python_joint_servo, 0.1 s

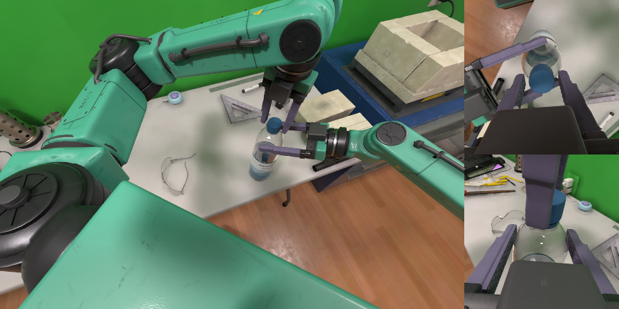R joints 65 51 -77 113 134 -38 -67, 404 62 233, -9 95 -31, 100 9 0, 64. L joints 83 33 -65 118 94 -111 -103, 404 55 292, 0 0 -100, 15 99 0, 43. Torso joints 753. Camera 114 28 628, 45 21 -87, 42 -91 0
right.servo_j([1.135, 0.891, -1.352, 1.980, 2.335, -0.665, -1.168])
right.gripper.move(0.064)
left.servo_j([1.441, 0.571, -1.141, 2.067, 1.644, -1.938, -1.803])
left.gripper.move(0.043)
torso.move(0.753)

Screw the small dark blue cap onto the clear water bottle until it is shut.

right.gripper.move(0.054)
left.servo_j([1.444, 0.573, -1.143, 2.067, 1.647, -1.936, -1.384])
